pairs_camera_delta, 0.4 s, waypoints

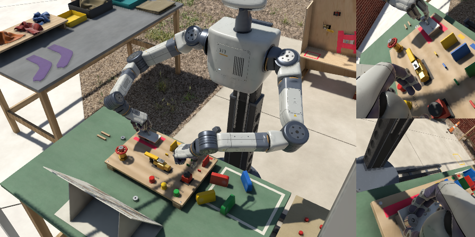R -183 53 1612, 3 76 64, 100 -5 1, 25, tips 15 27 124, 24 67 126, 6 67 125, -10 40 66, -21 39 59. L 35 188 1346, 2 75 66, 82 36 -44, 41, tips 15 -19 124, 24 -75 126, 7 -74 125, -10 -40 66, -22 -39 60. Base. Camera 2013, -3 -76 -65

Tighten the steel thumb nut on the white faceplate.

R: position x=-1 y=+1 z=+1 rotation rx=+0.2 ry=-13.7 rz=-11.1 grip=-1 thumb thumb_x=+0 thumb_y=+0 thumb_z=+0 index index_x=+0 index_y=+0 index_z=+0 middle middle_x=+0 middle_y=+0 middle_z=+0 ring ring_x=+0 ring_y=+0 ring_z=+0 little little_x=-1 little_y=+0 little_z=-1 | L: position x=+0 y=+0 z=+0 rotation rx=+0.0 ry=+0.0 rz=+0.0 grip=+1 thumb thumb_x=+0 thumb_y=+0 thumb_z=+0 index index_x=+0 index_y=+0 index_z=+0 middle middle_x=+0 middle_y=+0 middle_z=+0 ring ring_x=+0 ring_y=+0 ring_z=+0 little little_x=+0 little_y=+0 little_z=+0 | base forward=+0 left=+0 turn_left=+0.0
